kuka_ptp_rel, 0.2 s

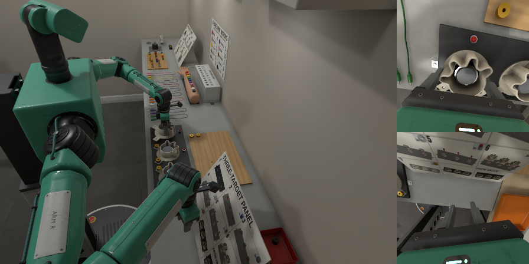R joints 109 97 -113 137 -95 89 -148, 339 -424 198, 0 0 -100, 15 -99 0, 36. L joints 53 59 -78 121 64 -83 53, 443 269 40, 0 0 -100, -16 -99 0, 96. Torso joints 687. Base. Camera 215 -825 900, 29 73 -62, 94 -34 3

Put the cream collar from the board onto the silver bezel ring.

L: PTP_REL {A1 -0.21, A2 -0.19, A3 -0.11, A4 -0.34, A5 -0.27, A6 0.23, A7 -0.08}
L: GRIP(86.4)
